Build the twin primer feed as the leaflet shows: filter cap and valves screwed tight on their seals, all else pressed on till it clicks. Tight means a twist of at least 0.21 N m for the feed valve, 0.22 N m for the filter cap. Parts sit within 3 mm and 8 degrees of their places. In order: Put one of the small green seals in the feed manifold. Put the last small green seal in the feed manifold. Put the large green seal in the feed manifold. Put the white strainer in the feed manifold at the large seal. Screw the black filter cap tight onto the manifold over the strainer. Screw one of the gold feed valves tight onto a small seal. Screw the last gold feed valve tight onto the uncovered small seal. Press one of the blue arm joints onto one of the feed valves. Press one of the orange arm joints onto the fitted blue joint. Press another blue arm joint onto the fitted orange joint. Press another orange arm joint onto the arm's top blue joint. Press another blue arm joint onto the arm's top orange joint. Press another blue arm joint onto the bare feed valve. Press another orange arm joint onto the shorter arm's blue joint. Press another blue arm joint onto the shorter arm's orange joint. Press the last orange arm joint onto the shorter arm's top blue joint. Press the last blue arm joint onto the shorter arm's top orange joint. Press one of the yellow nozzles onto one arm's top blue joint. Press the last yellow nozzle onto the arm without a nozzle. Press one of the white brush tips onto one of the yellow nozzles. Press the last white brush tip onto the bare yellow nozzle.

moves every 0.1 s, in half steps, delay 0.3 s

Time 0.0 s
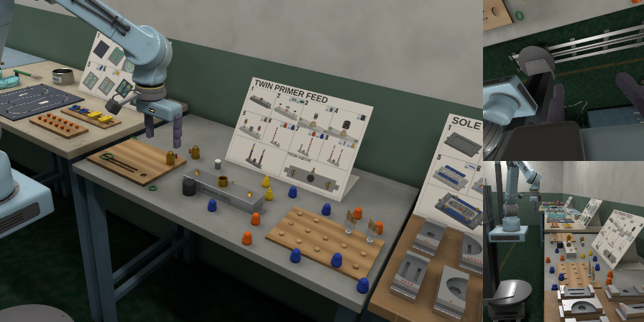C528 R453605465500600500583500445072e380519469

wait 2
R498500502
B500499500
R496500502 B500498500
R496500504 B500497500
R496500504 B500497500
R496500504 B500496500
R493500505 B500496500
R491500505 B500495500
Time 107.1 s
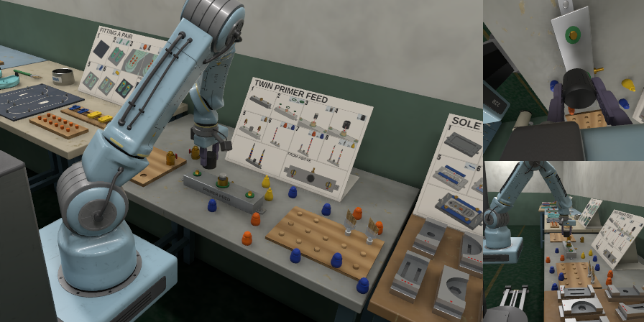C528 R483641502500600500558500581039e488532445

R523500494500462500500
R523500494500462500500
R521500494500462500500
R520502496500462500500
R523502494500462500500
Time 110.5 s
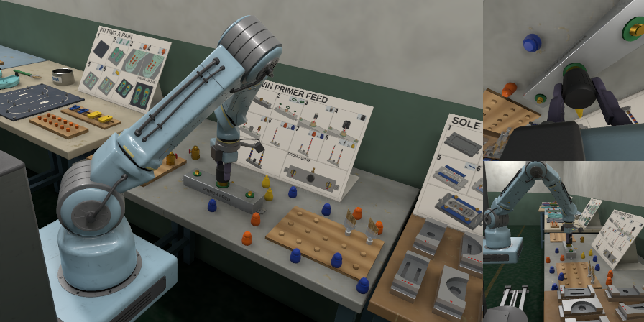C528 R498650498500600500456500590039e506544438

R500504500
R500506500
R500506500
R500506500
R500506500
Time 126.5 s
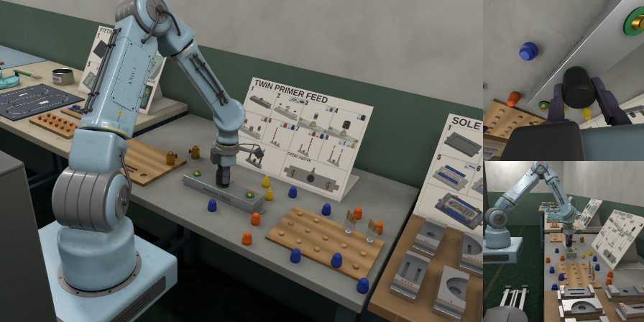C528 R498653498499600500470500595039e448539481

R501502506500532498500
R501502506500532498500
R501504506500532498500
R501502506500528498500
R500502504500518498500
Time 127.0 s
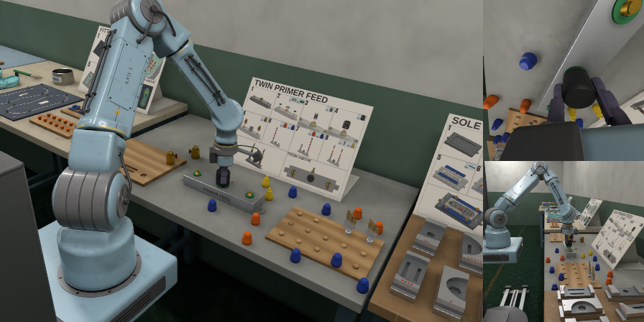C528 R497653498499600500492500600039e446541482

R502502502500510500500
R502502502500508500500
R502502504500508498500
R502502502500508498500
R502502502500508500500
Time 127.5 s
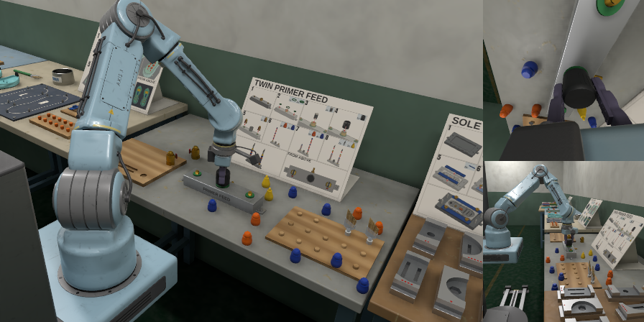C528 R496653498499600500510500600039e438546488

R502502504500508500500
R502502502500508498500
R500502502500508500500
R502502502500508500500
R502502502500506498500
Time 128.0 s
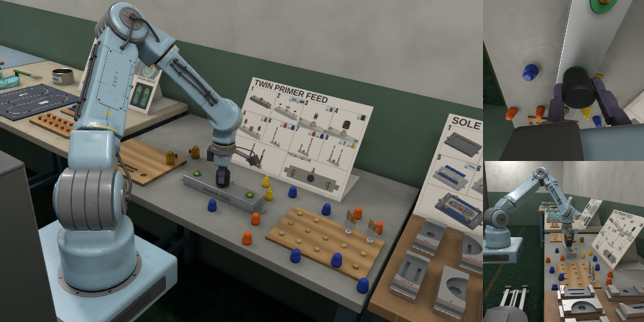C528 R495653498499600500517500599039e434550491

R502500502500506500500
hold
R502500502
hold
hold
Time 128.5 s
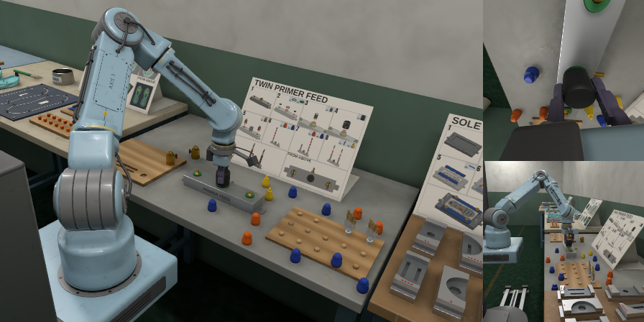C528 R495653498499600500523500597039e430553494

R502500502500504500500
R502500504500510500500
R502500504500514500500
R503500506500516500500
R501500506500516500500
R501500506500516498500
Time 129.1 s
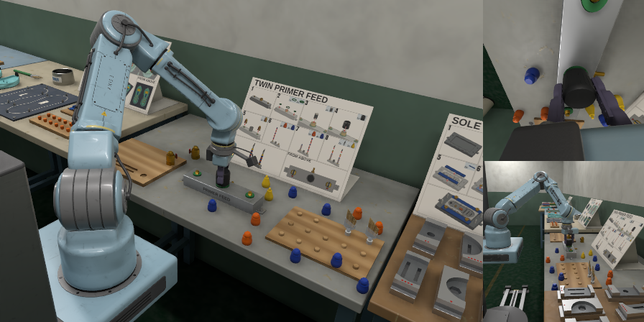C528 R495653498499600500528500596039e426558496

R501500508500516498500
R503500508500516500500
R501500508500516498500
R501498510500516498500
R501498510500516500500
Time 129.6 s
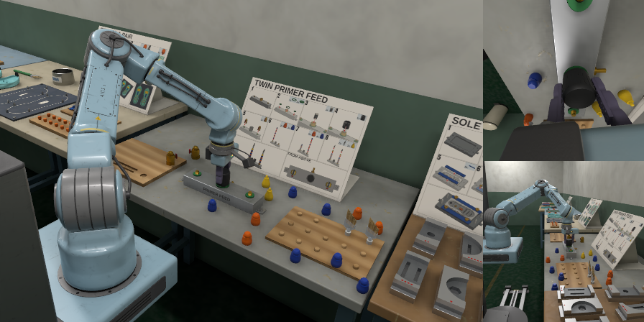C528 R494653498499600500541500591039e420568501

R503498510500514500500
R500500504500516498500
R498500500500518498500
R500500500500518500500
R500500498500518500500
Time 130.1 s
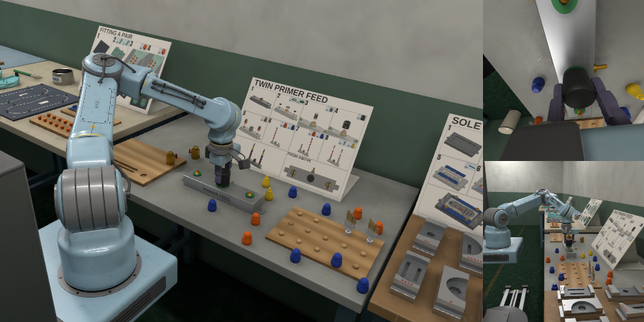C528 R494653499499600500555500584039e414587507

R502500500500520498500
R502500500498520500500
R502498500498520500500
R502498500500520498500
R502498500500520498500
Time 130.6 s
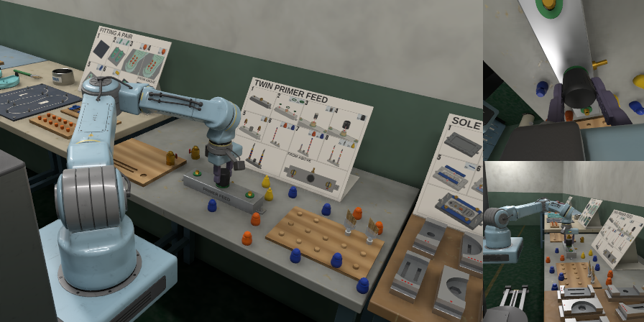C528 R493653499499600500568500573039e412604510

R502500500498520498500
R502500500500514498500
hold
hold
R500500500500500500521
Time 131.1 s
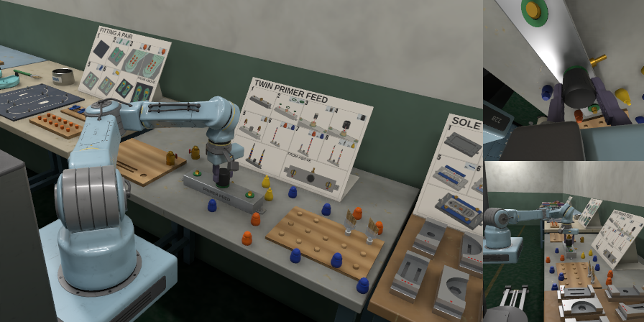C528 R492653500499600500579501561039e413617510

hold
hold
hold
hold
hold
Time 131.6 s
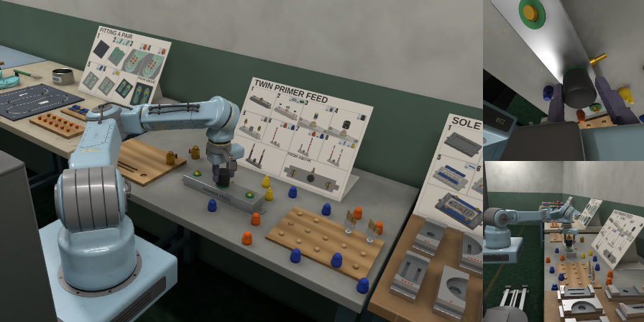C528 R492653500499600500580501559056e413619510

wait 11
R500500500500490500500
R500500500500466500500
R500500500500448500500
R502500500500440500500
R502500502500438500500
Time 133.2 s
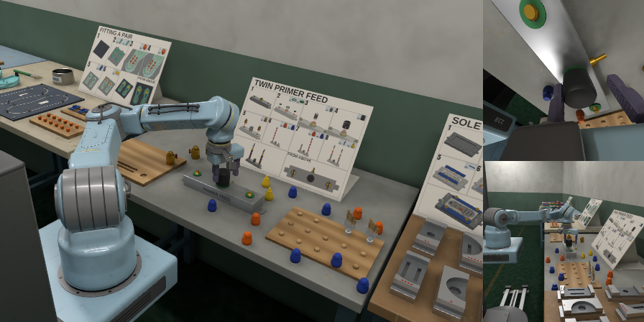C528 R492653500499600500579500562060e413618510

R500500502500438500500
R500500502502438500500
R500500502502438500500
R502500504500438500500
R500500502500518500500
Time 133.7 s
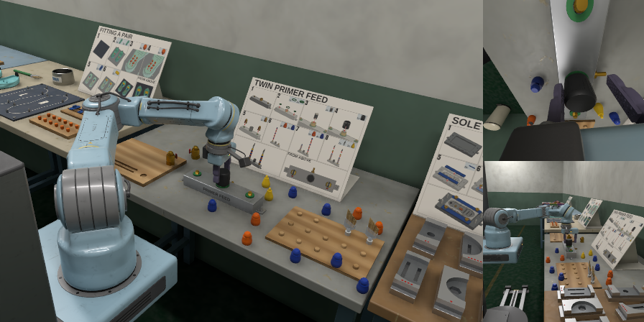C528 R492653499499600499536501593060e412610510

hold
hold
hold
hold
R500500502500516500500
